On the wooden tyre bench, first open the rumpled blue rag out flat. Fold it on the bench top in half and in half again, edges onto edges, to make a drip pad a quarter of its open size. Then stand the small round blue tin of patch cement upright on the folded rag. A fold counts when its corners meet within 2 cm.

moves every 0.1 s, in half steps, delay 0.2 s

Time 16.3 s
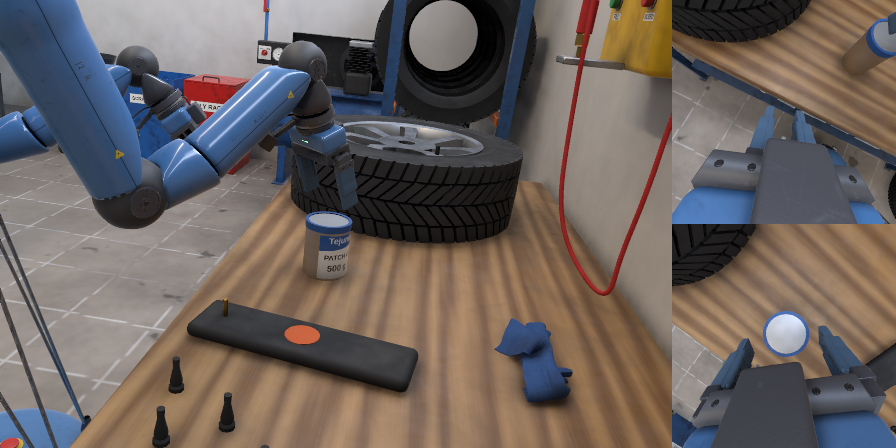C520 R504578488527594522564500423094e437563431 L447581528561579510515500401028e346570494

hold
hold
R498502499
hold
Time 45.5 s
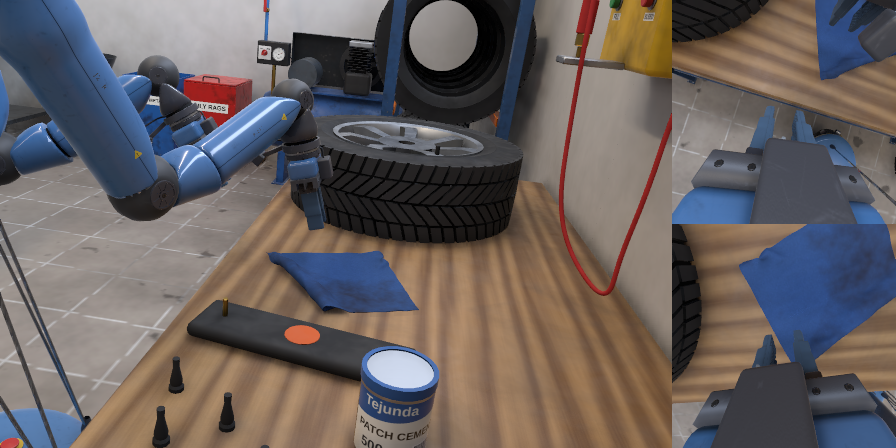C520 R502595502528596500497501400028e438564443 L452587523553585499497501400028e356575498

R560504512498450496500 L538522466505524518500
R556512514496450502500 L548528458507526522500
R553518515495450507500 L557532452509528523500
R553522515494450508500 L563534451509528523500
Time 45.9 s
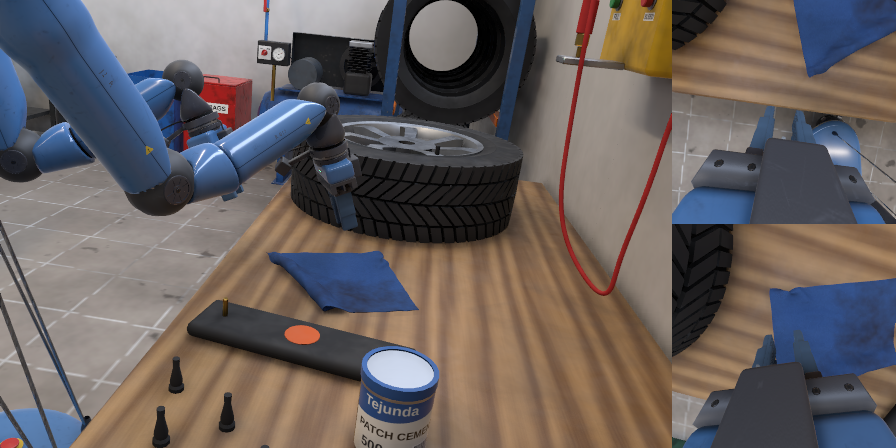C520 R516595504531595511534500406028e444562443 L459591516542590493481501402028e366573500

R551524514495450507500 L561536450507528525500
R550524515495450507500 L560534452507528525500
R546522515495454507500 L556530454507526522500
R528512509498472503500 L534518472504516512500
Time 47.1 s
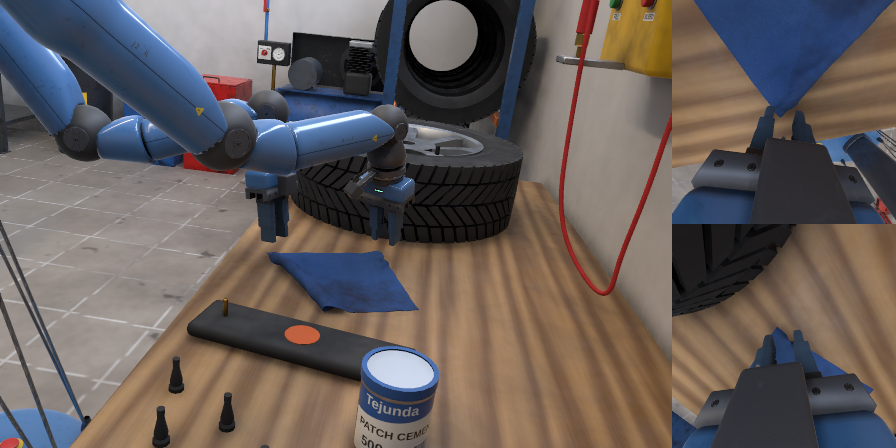C520 R534603510513597519582500443028e463546450 L481603499512599493449500414028e396561497

R491532516 L492534512
R495530511 L493532507
R497524505 L496526502
R497518501 L500518500
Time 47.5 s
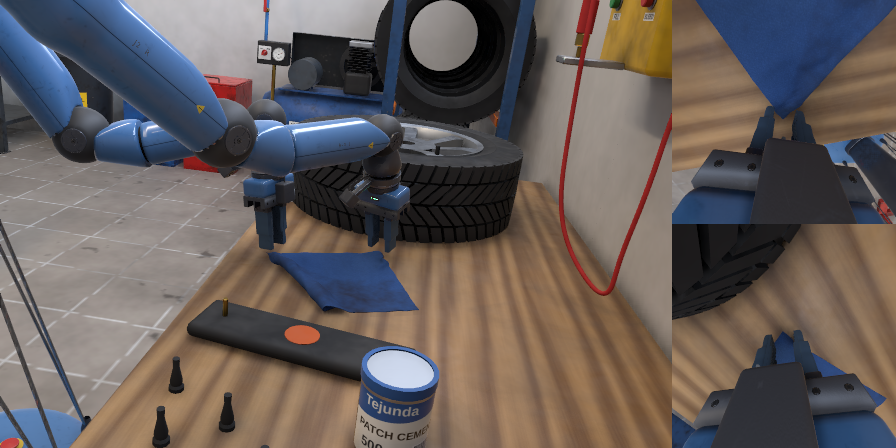C520 R533608512513597518582500442028e463545451 L479608501512599493449500414028e394562498

R500510500 L501510498
L500504500
hold
R498510499499500502497 L500504500500500500497
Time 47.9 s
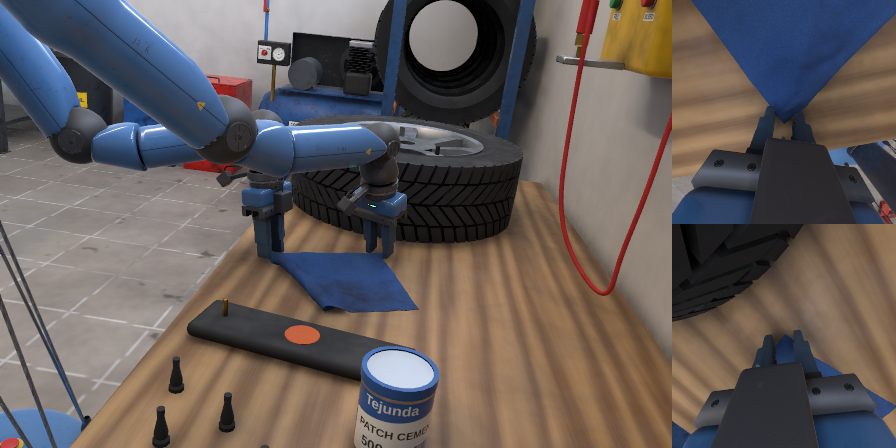C520 R532611513513597519582500442028e463544452 L479612501512599493449500414028e393562498

hold
hold
R499510497502500501497 L502504501500500500497
L502504501500500500497
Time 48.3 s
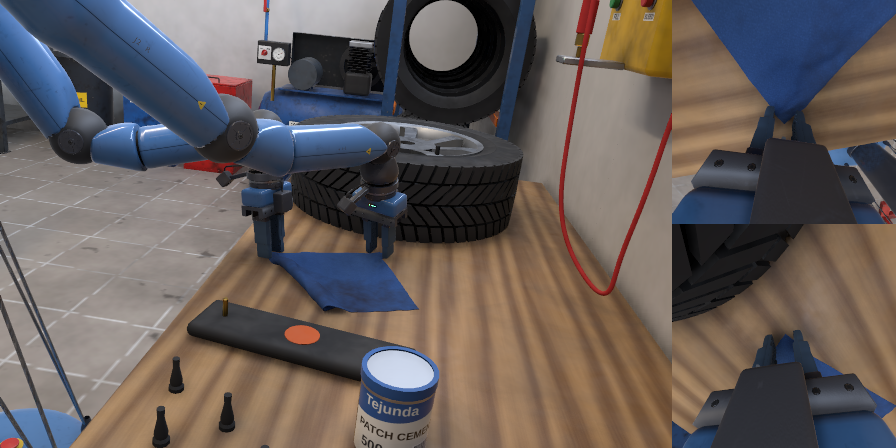C520 R532611513513597518582500442027e463543452 L479612501512599493449500414028e393562498

R498510499499500502497 L503504502500500500497
L502504504500500500497
R498510499500500500497 L502504501500500500497
L502504501500500500497
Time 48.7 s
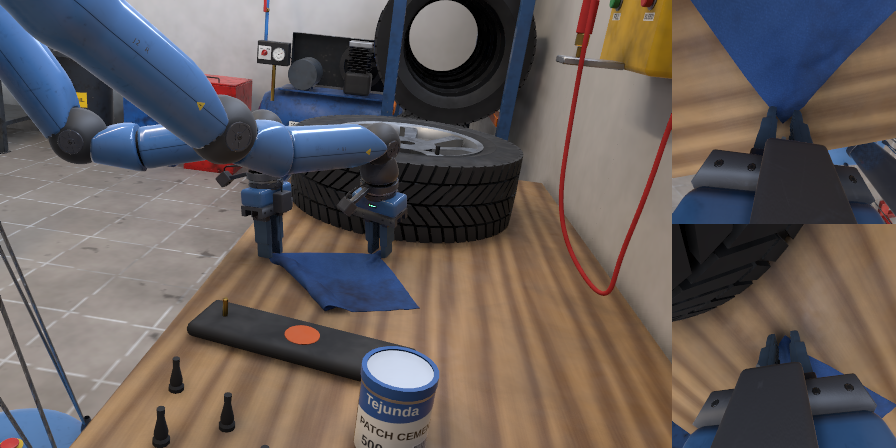C520 R532611513513597519582500442020e463544452 L479612501512599493449500414021e393562498

R498510499499500502497 L500504500500500500497
hold
L502504501500500500497
hold
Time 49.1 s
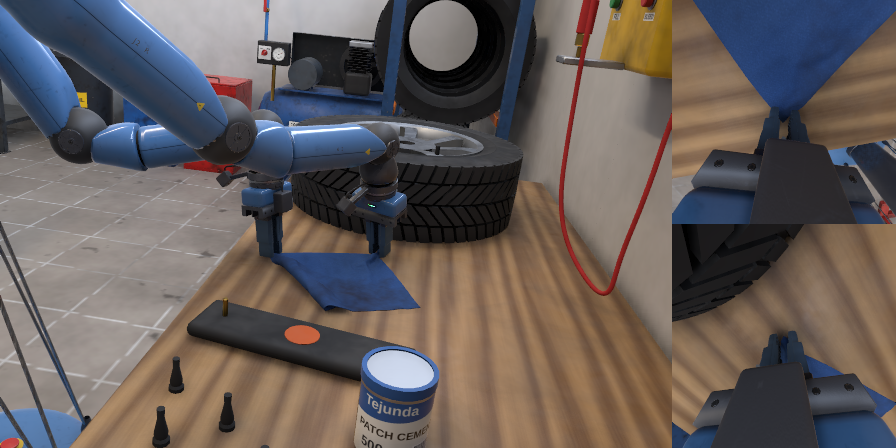C520 R532611513514597519582500442014e463544452 L479612501512599493449500414016e393562498

hold
R498510499502500501497 L502504501500500500497
hold
R499510497499500502497 L500504500500500500497
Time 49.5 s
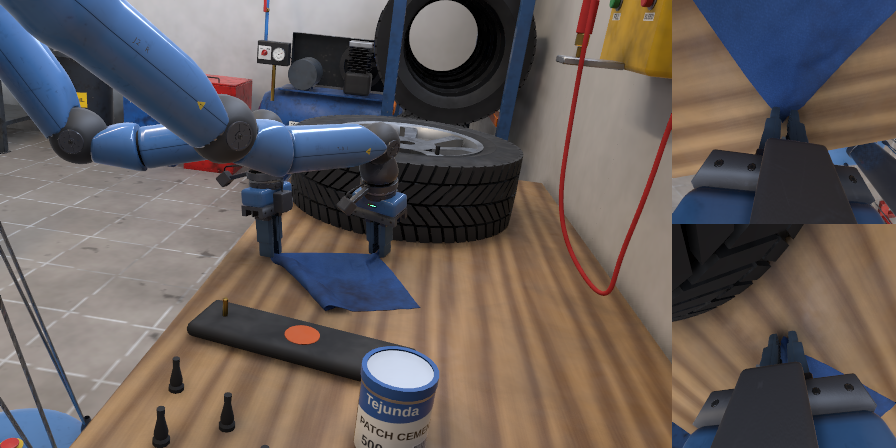C520 R532611513514597518582500442014e463544452 L479612501512599493449500414014e393562498

R499510497499500502500
R498510499499500502497 L502504501500500500497
hold
L500504500500500500506
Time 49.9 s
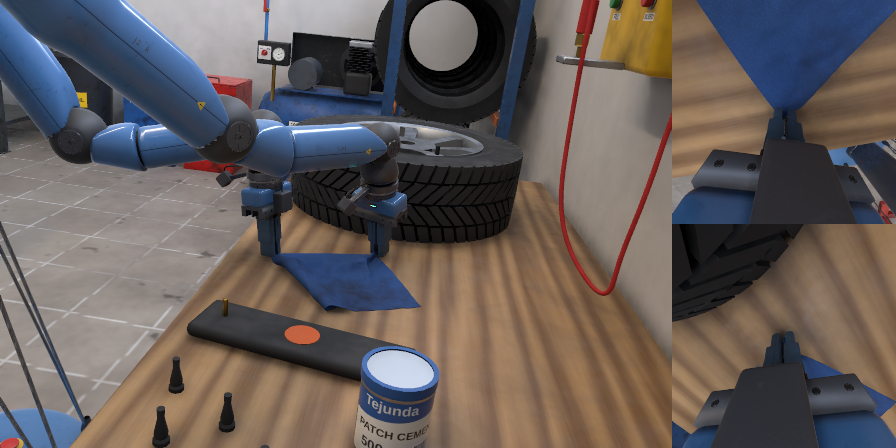C520 R532611513513597519582500442007e463544452 L479612501512599493449500414007e393562498

hold
hold
hold
hold
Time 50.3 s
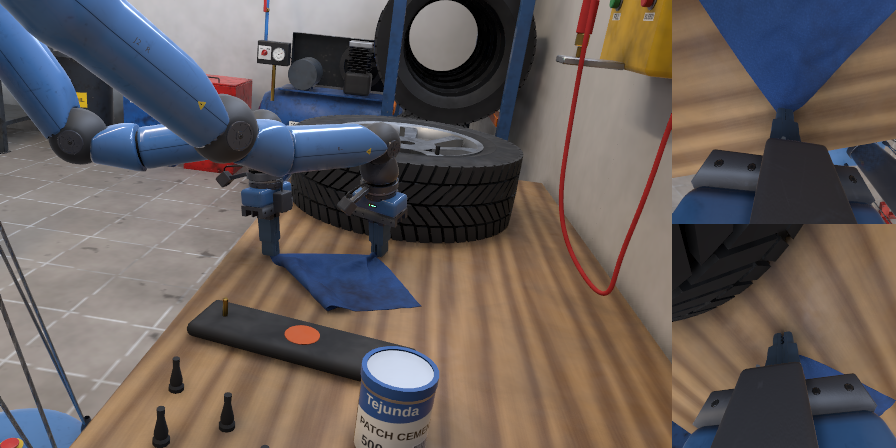C520 R532611513513597518582500442003e464544452 L479612501512599493449500414002e393562498

R498508499 L500498500507502515500
L500492500513502523526
L503492499509500516500
L503496499503500507500
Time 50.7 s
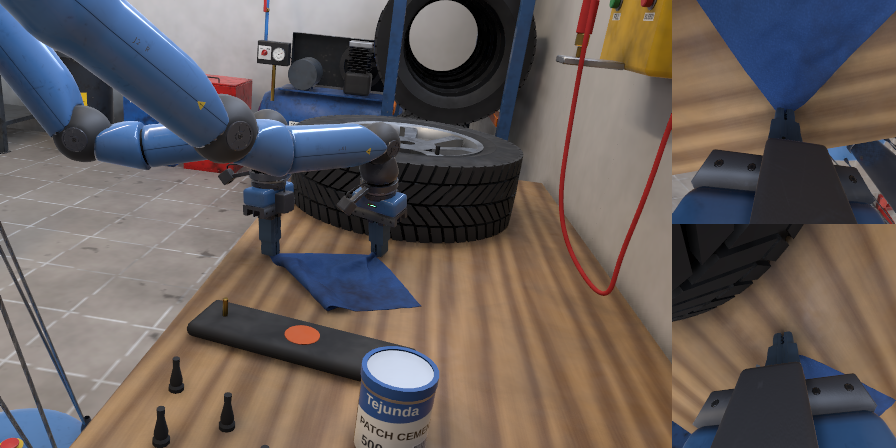C520 R532611513513597518582500442003e463544452 L479612501506600496448500415008e395561498

L500498500
L501500498
L512504494
L521506490
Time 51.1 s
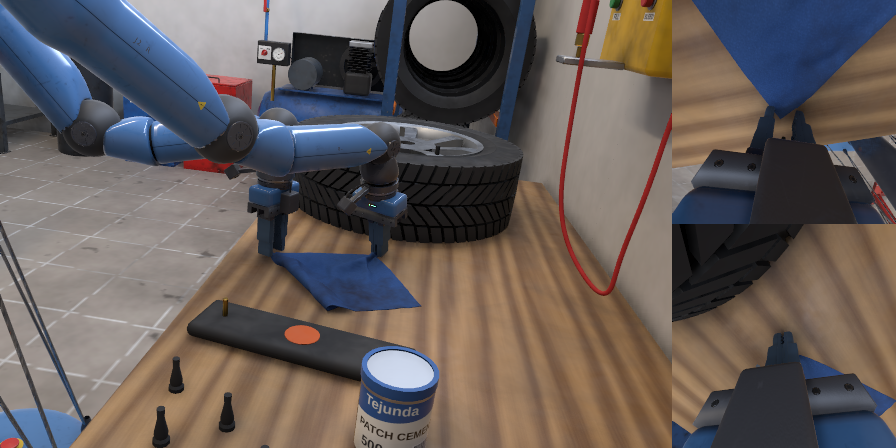C520 R532611513513597518582500442003e463544452 L479611501501600499448499415028e399558497

L517512492
R497508498 L507518497
R485504494
R473502493 L499514502
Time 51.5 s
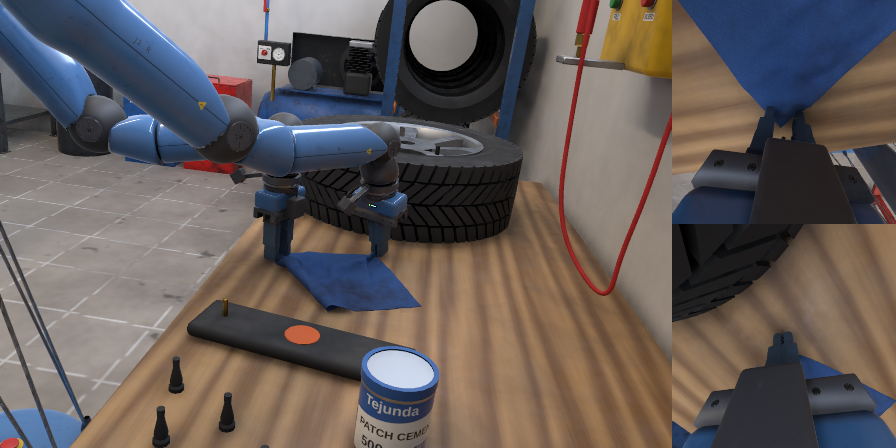C520 R532611513513597518582500442003e463544452 L482612500501600499448500415028e402556496

R479502495
hold
hold
L497514501499500502497
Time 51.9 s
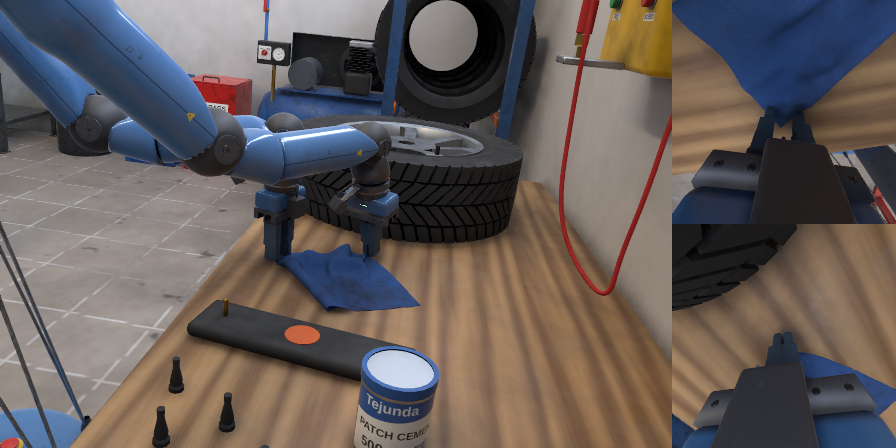C520 R528611512513597518582500442003e460548450 L482612500501600499448500415028e402556496

hold
hold
hold
L497514501499500502497
hold
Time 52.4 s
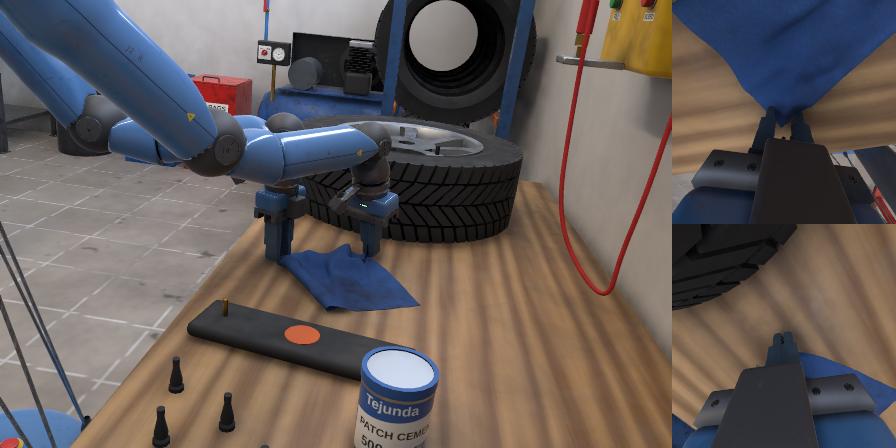C520 R528611512513597518582500442003e460548450 L482612500501600499448500415025e402556496

L497514501499500502497
hold
L496514499499500502497
hold
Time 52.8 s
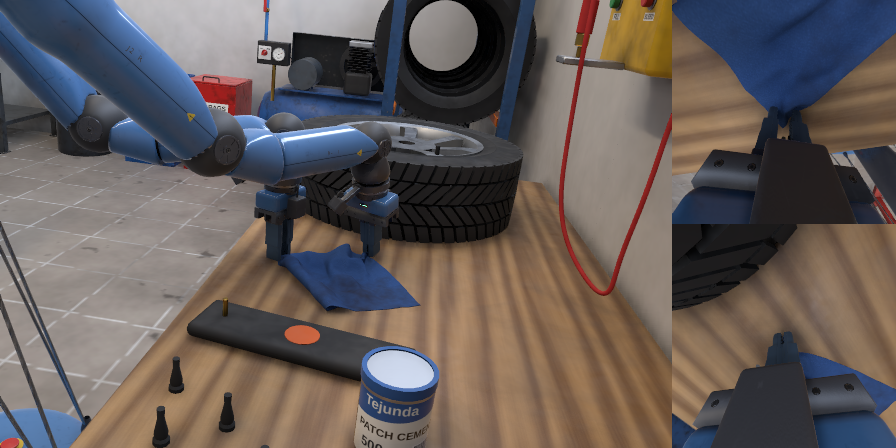C520 R528611512513597518582500442003e460548450 L483612500501600499448500414020e402556496

L496514499499500502497
hold
L496514499499500502497
hold
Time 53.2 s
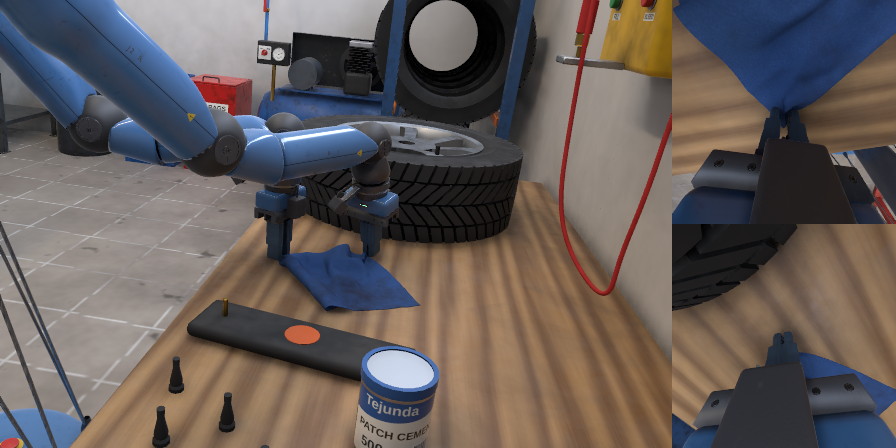C520 R528611512513597518582500442003e460548450 L483612500502600499448500414015e402556496

L496514499499500502497
hold
L497514501499500502497
hold
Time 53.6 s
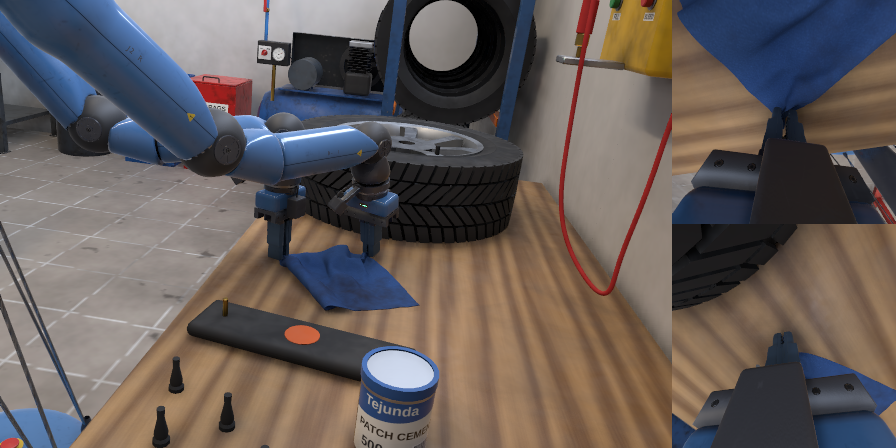C520 R528611512513597518582500442003e460548450 L483612500502600499448500414010e402556496

hold
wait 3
R504504501
hold
hold
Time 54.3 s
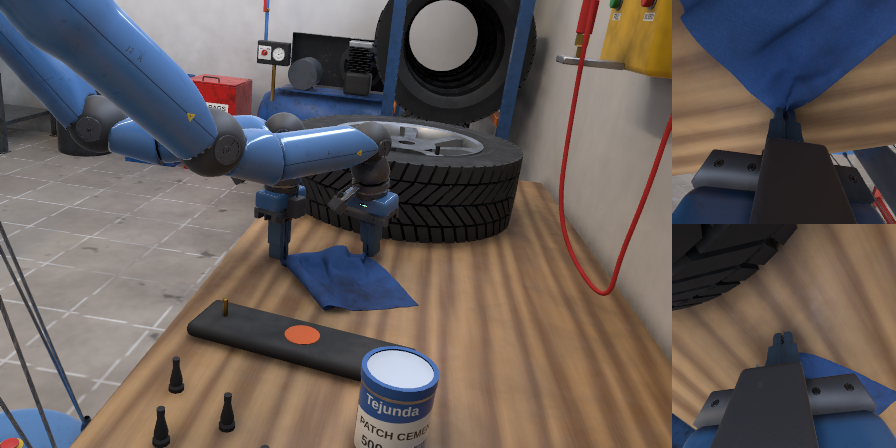C520 R528611512513597518582500442003e460548450 L483612500502600499448500414005e402556497

R502504501
hold
L496514499501500503497
hold
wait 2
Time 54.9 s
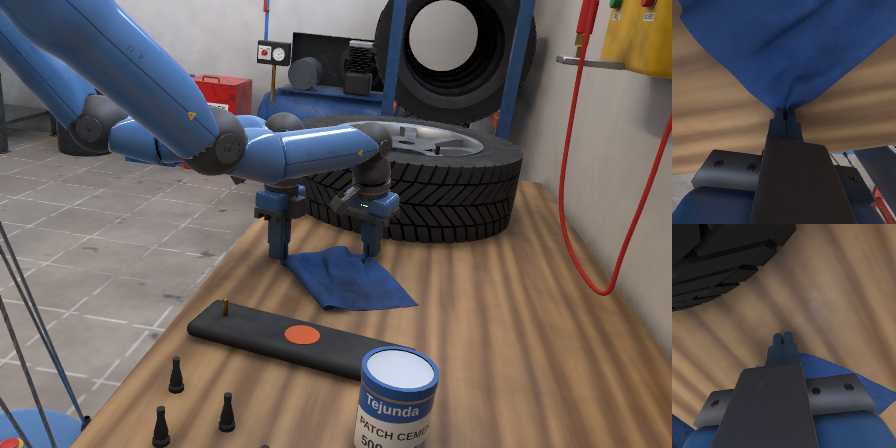C520 R528611512513597518582500442003e460548450 L483612500501600499448500414004e402556496

R503500499501500498500 L497508501498500499500
R503474492505504496500 L496482495493498493500
R504444483509508494500 L498452489489496485506
R503430478510510492500 L499430487489494480500
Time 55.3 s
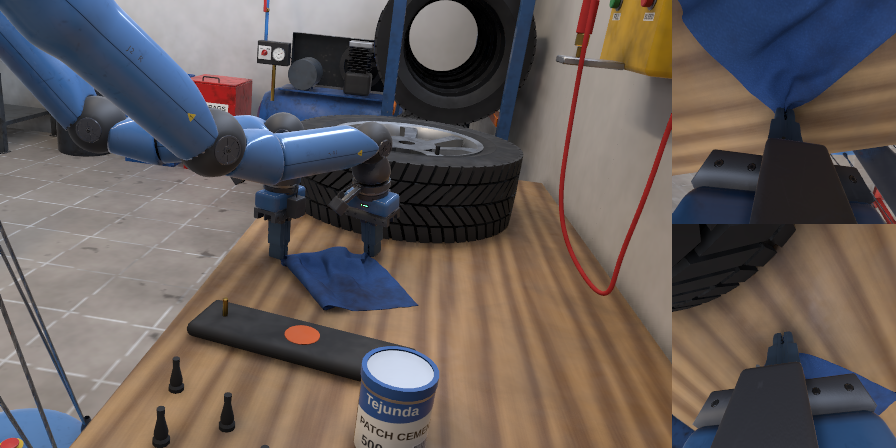C520 R529611512514597519582500442003e460548450 L482612499502600498448500414002e402556496

R501428474511510491500 L499424484489494480500
R502430470510512492500 L498426482489496480500
R502432465510512492500 L498430479491496482500
R500434458508512491500 L498432474490496483500
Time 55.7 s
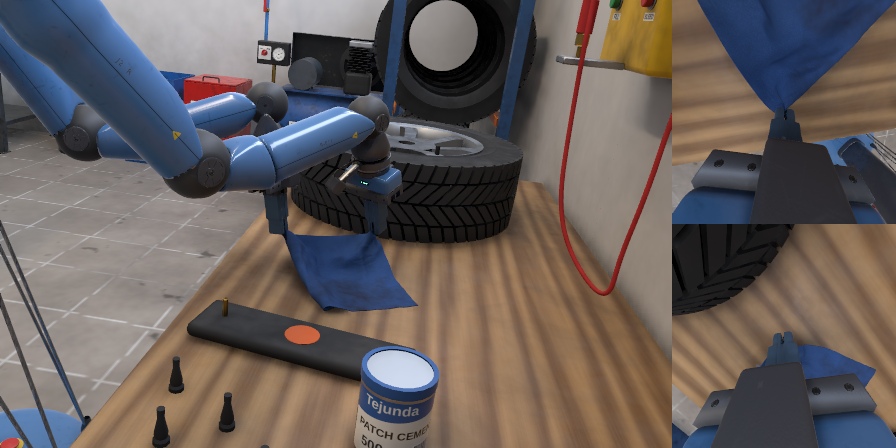C520 R529595507521594525577500436003e455555444 L482597496517598490452500412003e396560497

R498434450507512493500 L496434471491496484500
R497432447507512493500 L496432471491498484500
R499434446507512493500 L495432468493498485500
R499436446507512493500 L495434468493496485500
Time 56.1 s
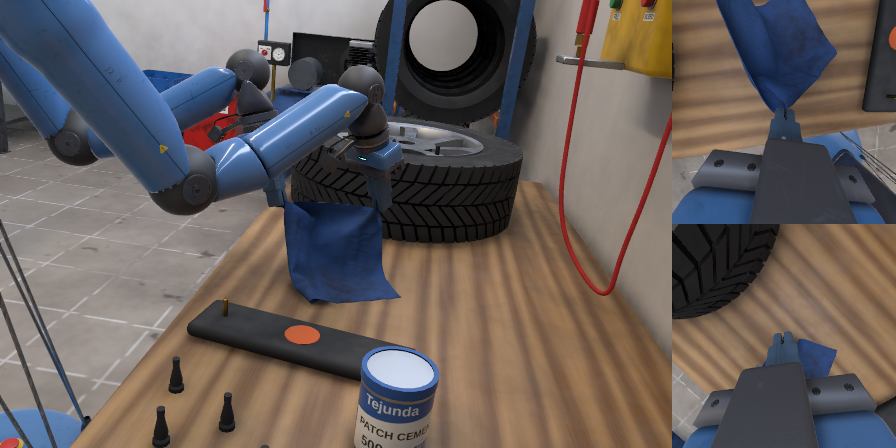C520 R529580497529591529571500429003e452559438 L482582491530594485455500411003e393563496

R500436444506512492500 L494438467491496484500
R496440442506512492500 L492442465491498484500
R493446439507512493500 L492446463492498487500
R489454439508510491500 L490454462495498489500
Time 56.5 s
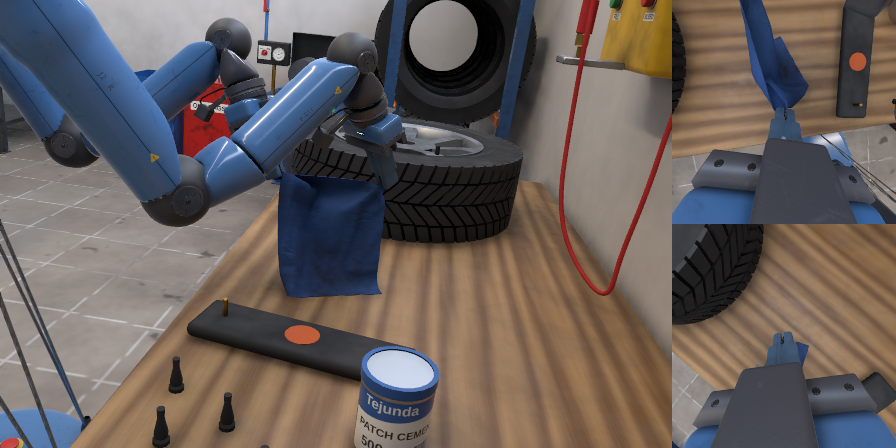C520 R529566484538587531564500423003e451562434 L480568483542589480457500410003e392563495

R488462436507510490500 L490460459496500492500
R486468432505510489500 L487466459496500495500
R483472433505510489500 L485470458496500495500
R482474431507510490500 L485474455497500493500
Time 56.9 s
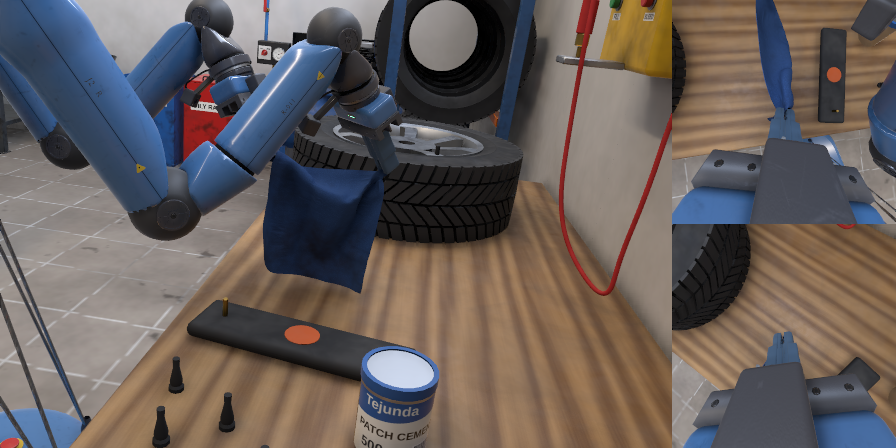C520 R526556470546582533557500418003e449565428 L478558475548584477457500409003e392563492

R481476429507510490500 L485476455499500494500
R481476429507508490500 L484476453498500496500
R482478434507508490500 L486478457496500495500
R491488460 L491488474
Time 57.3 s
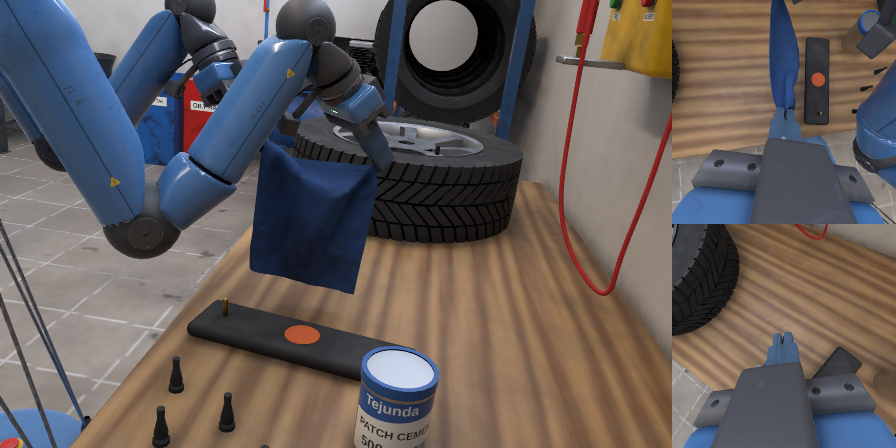C520 R522551455555576533551500414003e444569420 L475552465552582476458500409003e391563487

R496496488501502498500
hold
L501500503
hold
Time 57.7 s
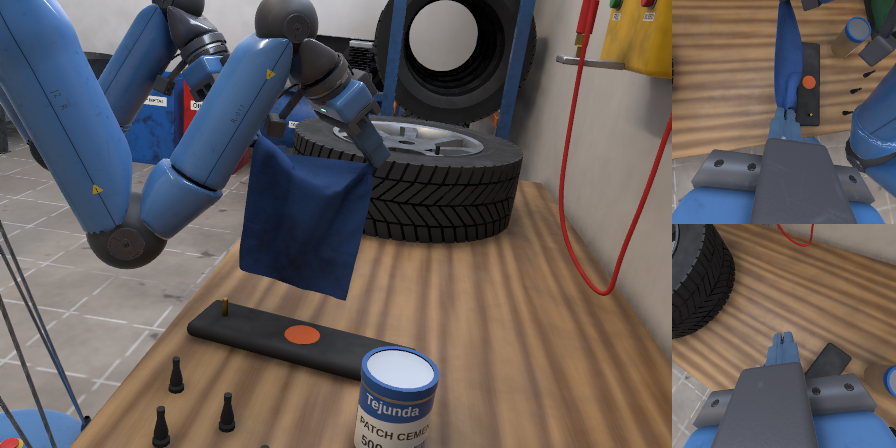C520 R520548447559573534549501413003e441570416 L473550460553581475458500409003e391563485

hold
hold
R498498499 L498498499
hold
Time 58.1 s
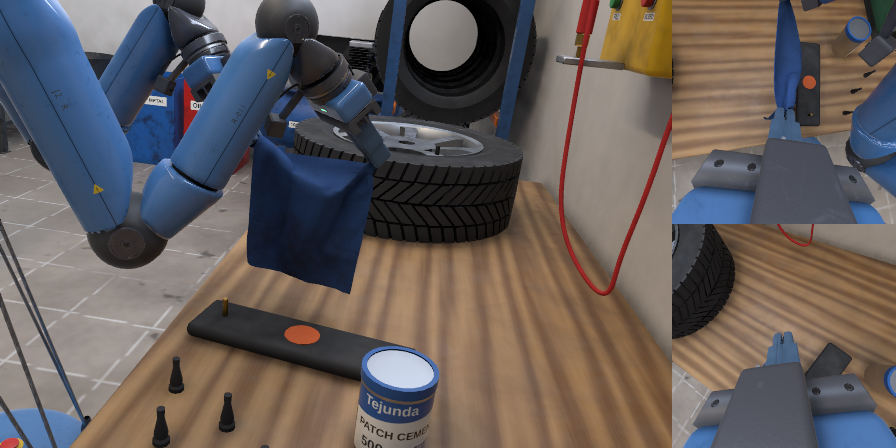C520 R520548448559573533549500413003e441570416 L473550460553581475458500409003e391563485

hold
R501498498
hold
hold
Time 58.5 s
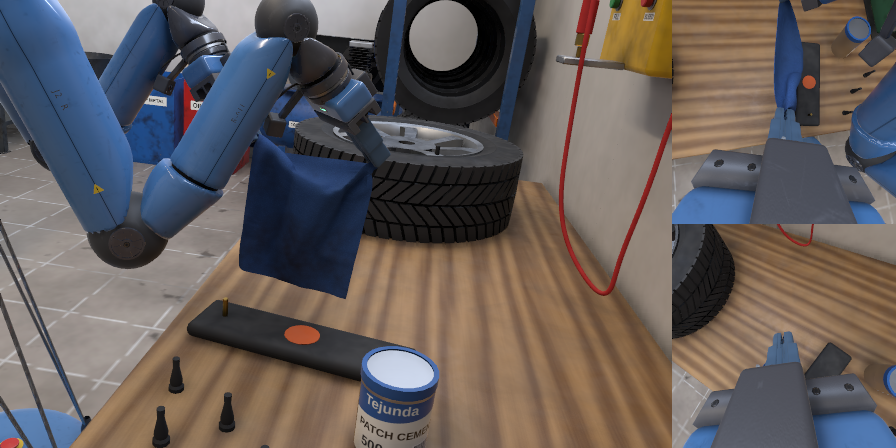C520 R520548448559573533549500413003e441570416 L473549460553581475458500409003e391563485

hold
hold
hold
hold
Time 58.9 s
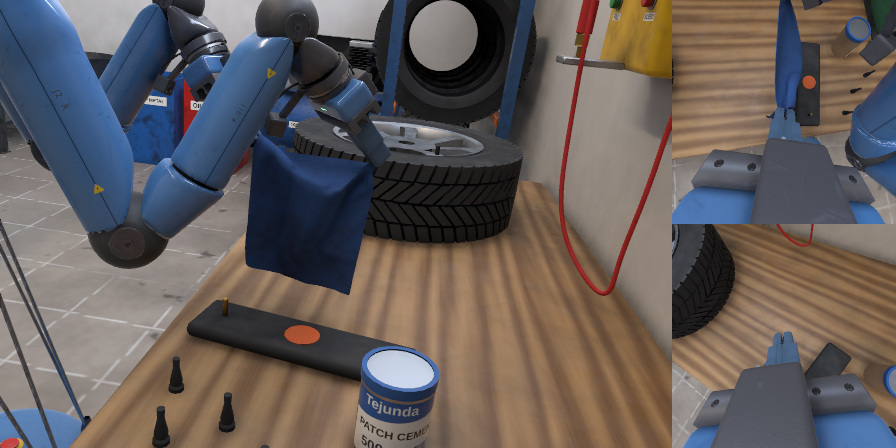C520 R520548447559573533549500413003e441570416 L473549460553581475458500409003e391563485

hold
hold
hold
hold
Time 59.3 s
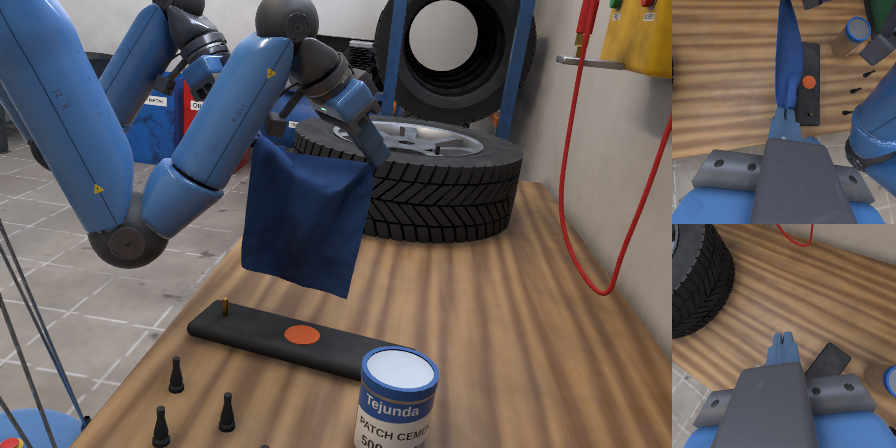C520 R520548447559573533549500413003e441570416 L473549460553581475458500409003e391563485

hold
hold
hold
hold
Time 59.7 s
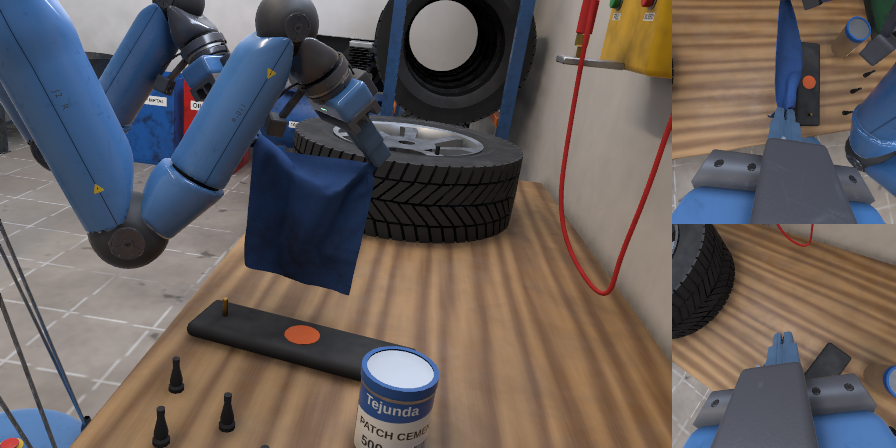C520 R520548447559573533549500413003e441570416 L473549460553581475458500409003e391563485

hold
hold
hold
hold
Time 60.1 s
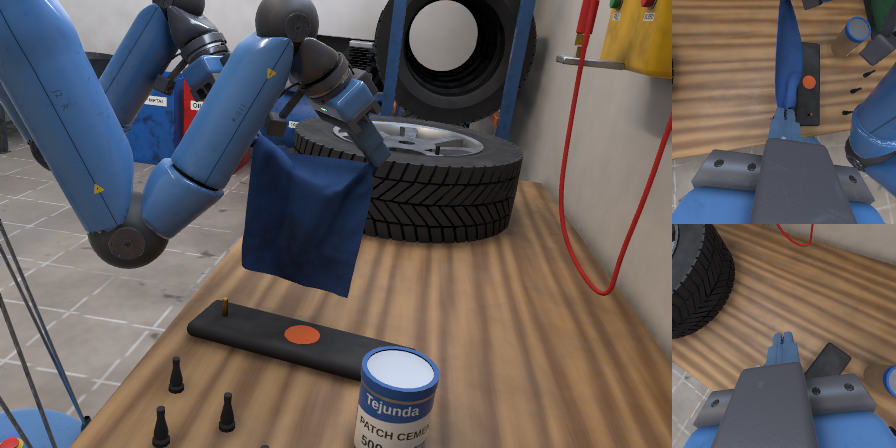C520 R520548447559573533549500413003e441570416 L473550460553581475458500409003e391563485

hold
hold
hold
hold
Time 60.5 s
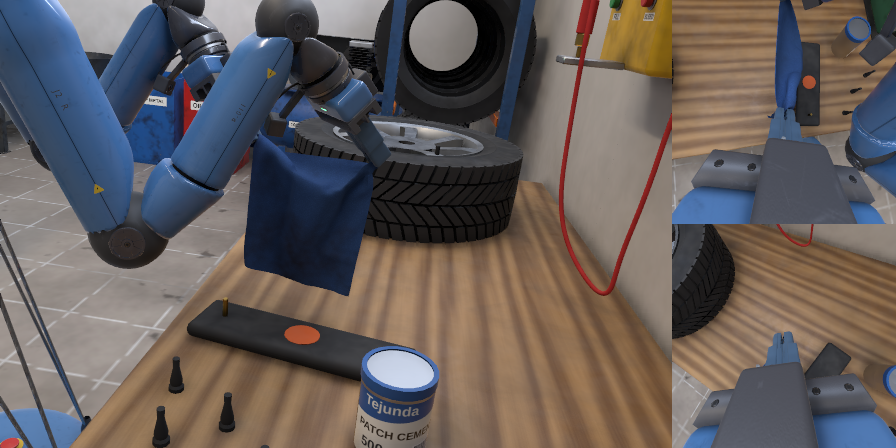C520 R520548447559573533549500413003e441570416 L473550460553581475458500409003e391563485

hold
hold
hold
hold
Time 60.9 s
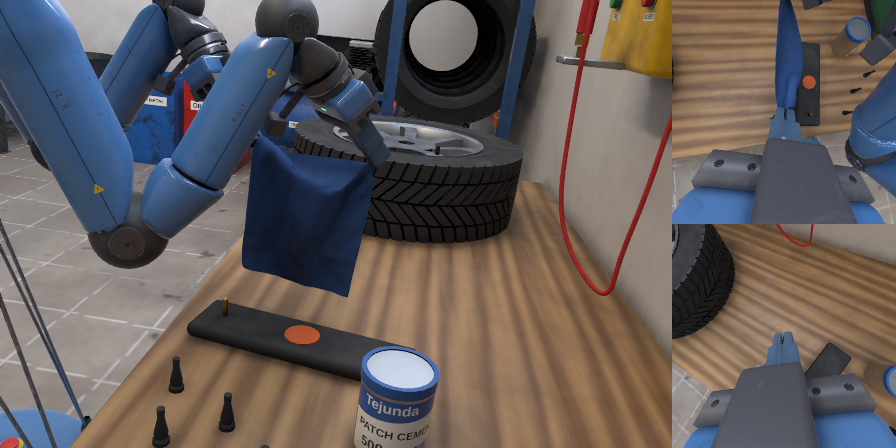C520 R520548447559573533549500413003e441570416 L473550460553581475458500409003e391563485

hold
hold
hold
hold
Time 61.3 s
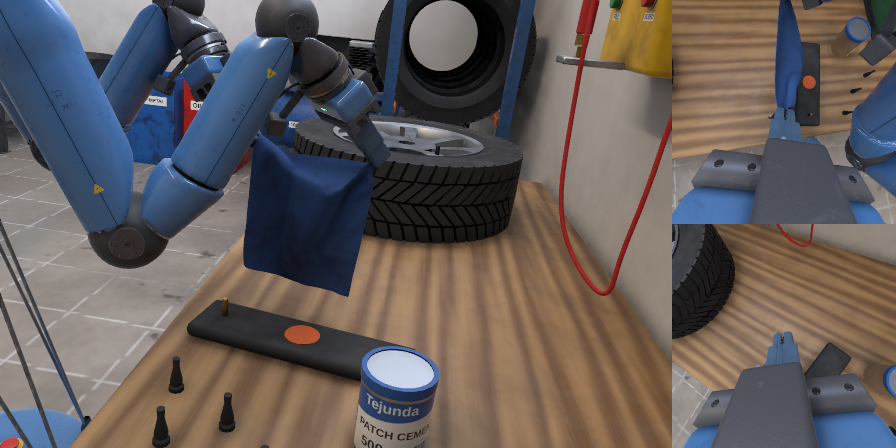C520 R520548447559573533549500413003e441570416 L473550460553581475458500409003e391563485

L498500499511516495500
L497500501522534489500
R503500499 L497500501525538488500
L496498502525538488500
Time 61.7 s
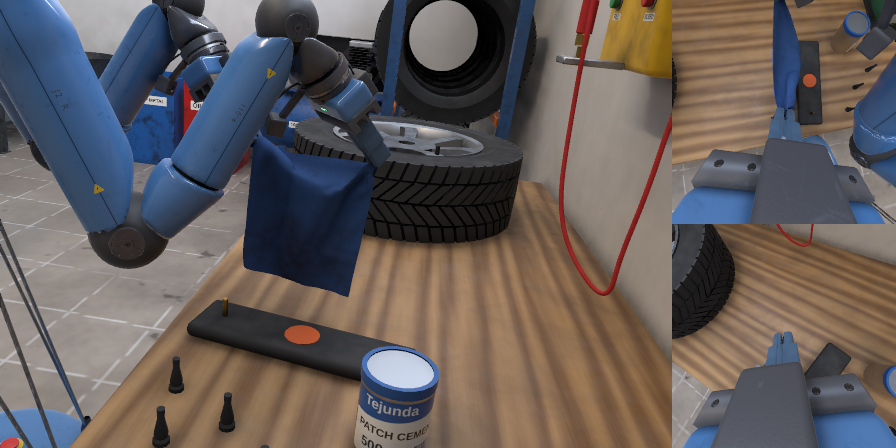C520 R520548447559573533549500413003e441570416 L473550460553581475450506414003e391563485

R503500499 L496498502526538487500
R504498498 L496500499525538488500
L496500499525538488500
R501500498 L497500501524536490500
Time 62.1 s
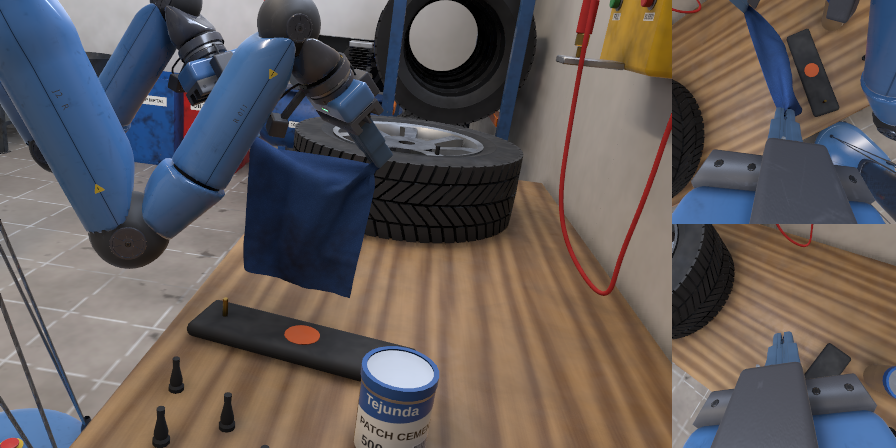C520 R521548447559573533549500413003e441570416 L472549461554581475429527435003e390563485

L497500501516522494500
hold
hold
L499498502500500500500
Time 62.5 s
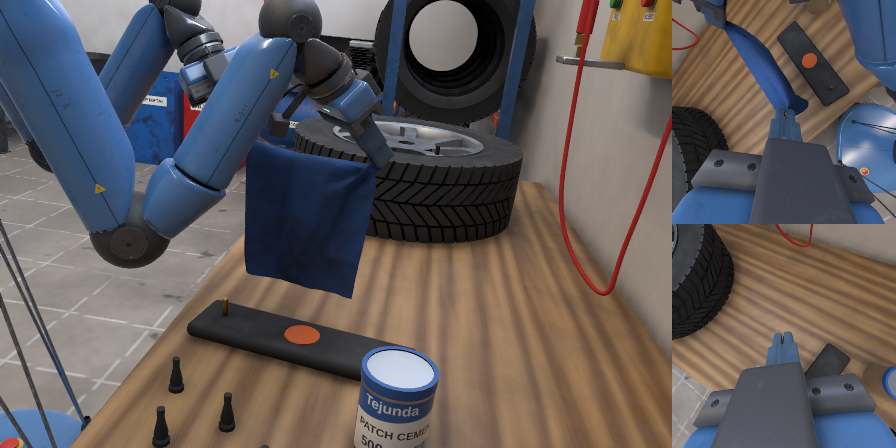C520 R521548447559574533549501413003e442570416 L472550461553581475419539456003e390564485

hold
hold
hold
hold
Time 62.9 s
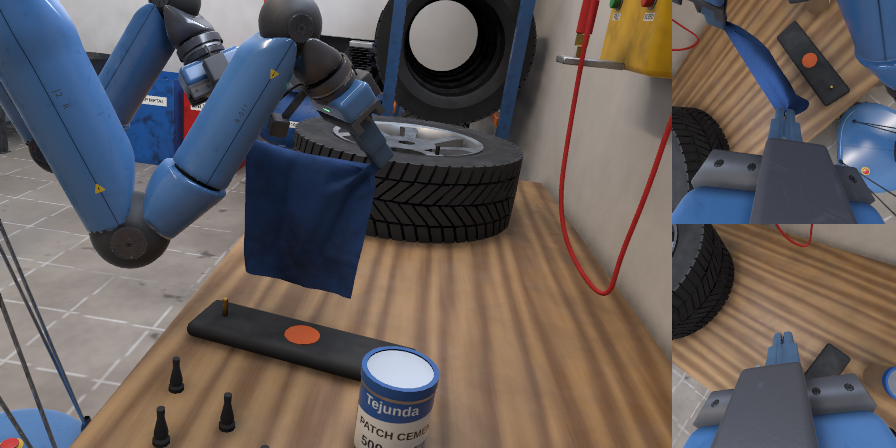C520 R521548447559574533549501413003e442570416 L472549461553581475419539456003e390563485

hold
R499502502 L496502502
R481514514 L479512512498500499500
R463528526499500502500 L463522526
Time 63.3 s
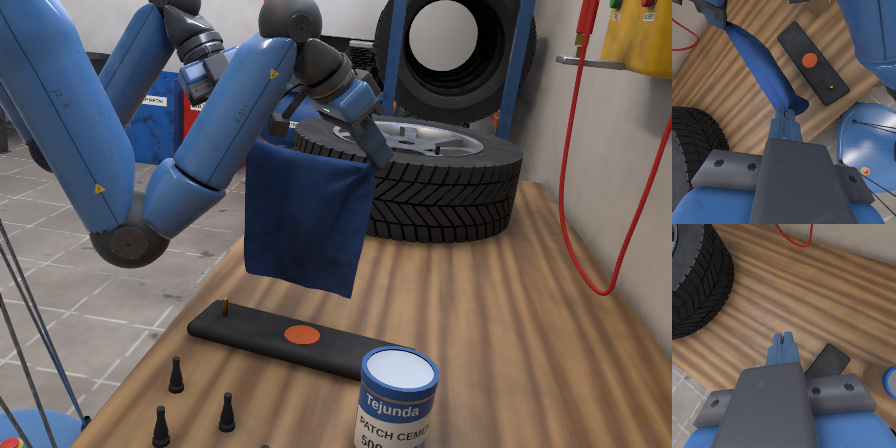C520 R521548447559574533549501413003e442570416 L472549461553581475420539456003e390563485

R458536532496500502500 L458528532
R467538531497500505500 L466532532
R485544526495500507500 L485540529502500504500
R503548524494500508500 L503548524503500509500
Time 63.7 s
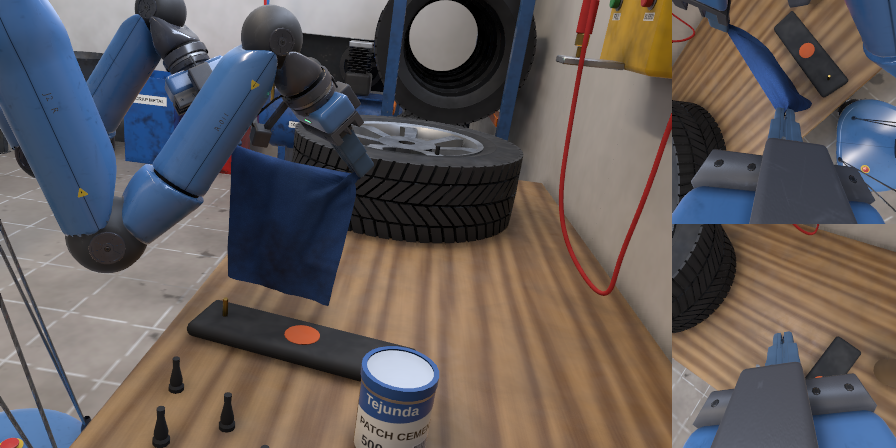C520 R514554453558575532549500413003e434572416 L465555466554580474420540455003e383568488

R517548524496500509500 L516548523504498512500
R523544526496500509500 L522544525504498512500
R528538526494500508500 L527538528504498512500
R533532530494500508500 L533534530504498512500
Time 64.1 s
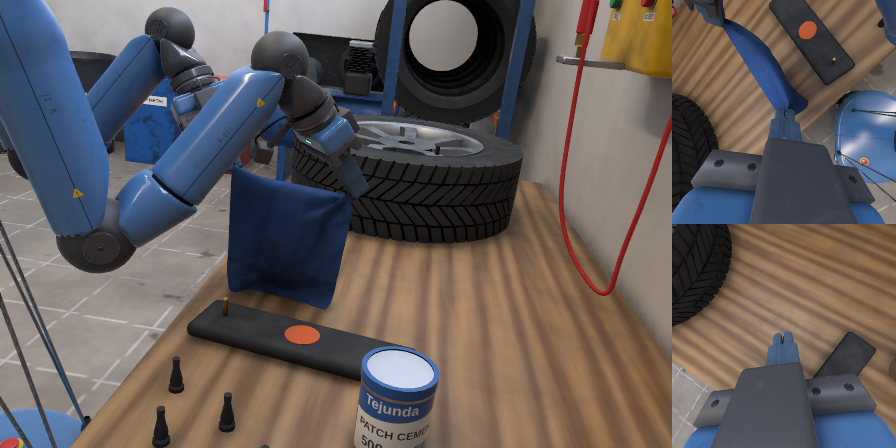C520 R515565458553580530549500413003e431573417 L466565472548584477418535455003e378570491

R536530529496500509500 L536530529504498512500
R536530529496500509500 L537530531504496512500
R536530529494500508500 L537530531504496512500
R536530529494500508500 L536530529504498512500
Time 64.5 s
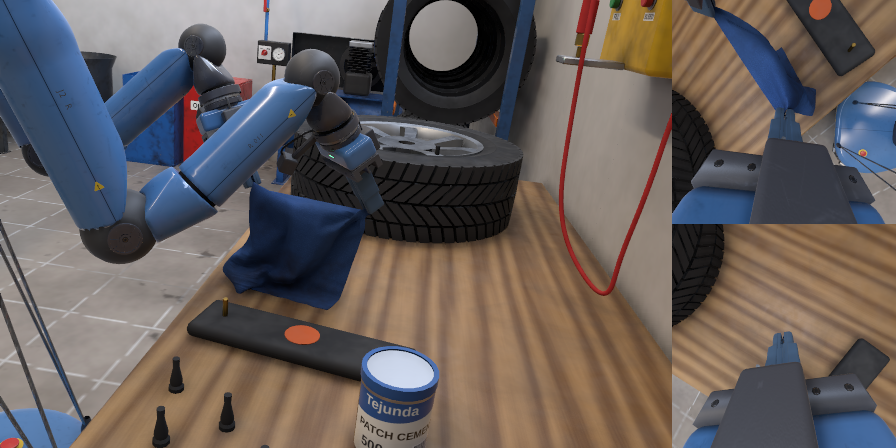C520 R522573465547585526549500413003e437571421 L473572478540589479415528455003e384567492

R536530529494500508500 L534530531504498512500
R533528525495500507500 L532528527503498509500
R520516516498500503500 L520516516
hold
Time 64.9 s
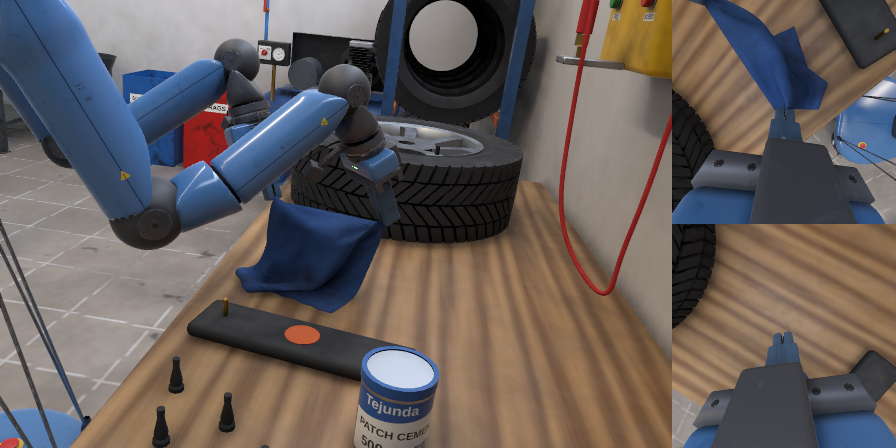C520 R530579471541588522549500413003e444568426 L481579485532593482414521454003e391563494

L498498499502500501500
hold
L498498499500500500500
hold
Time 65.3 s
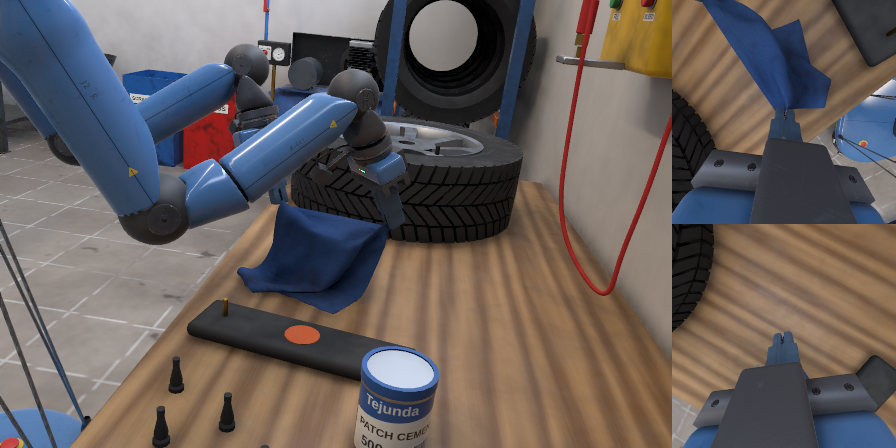C520 R532581472540589522549500413003e446566427 L483581486531594483414520454003e393562495

hold
hold
L499500502
hold
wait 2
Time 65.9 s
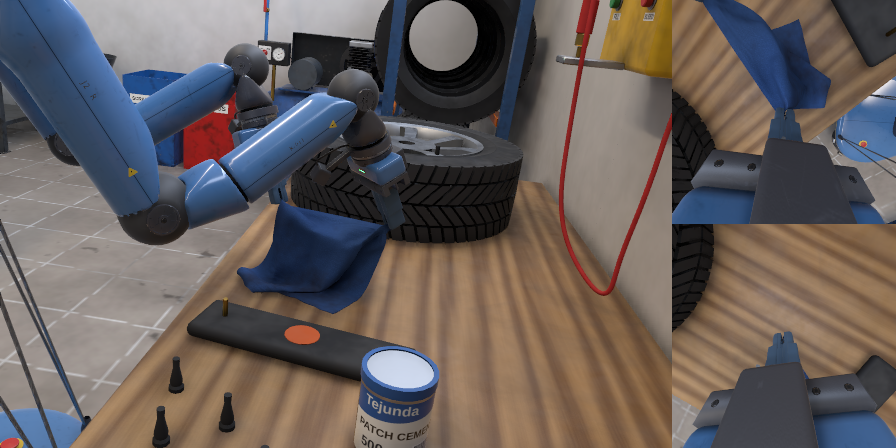C520 R532581472540589522549500413003e446566427 L483581486531594483414520454003e393562495

R506518523497502505500 L504518522501498506500
R510538546496502509500 L510538546504498512500
R511546554496500509500 L513546555503498514500
R511546554494500508500 L511546554503496514500
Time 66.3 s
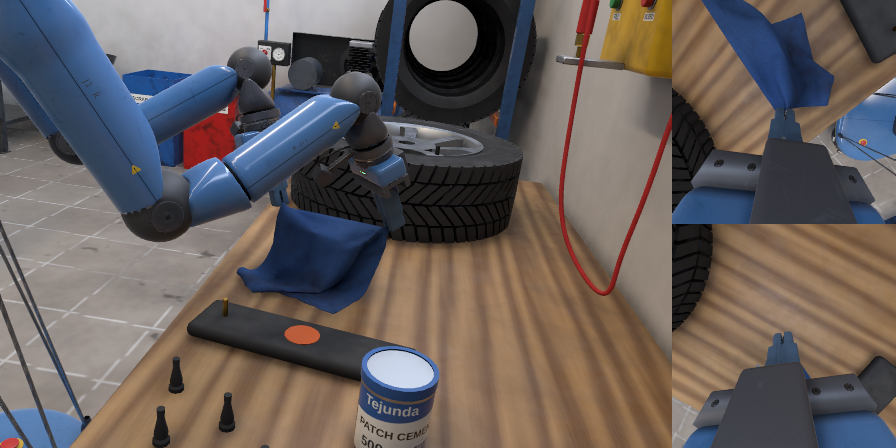C520 R533584476538590521548500412003e447566428 L483584489528595484413518453003e394562495

R510542553494500508500 L510544553505496513500
R508542549496500509500 L508544549505498513500
R507544543496500509500 L508544545505498511500
R505544542497500508500 L506544541503498509500
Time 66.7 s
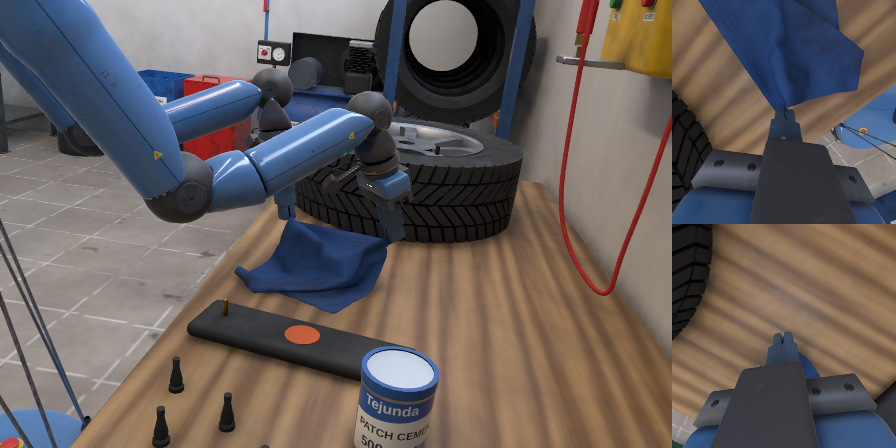C520 R535594488531594517548500412003e452561435 L486594501518598487413509452003e398559500

R504542539497500508500 L504544539503498509500
R504542537495500507500 L504544537503498509500
R503544534495500507500 L505544535503498509500
R503540531495500507500 L502540533502498508500
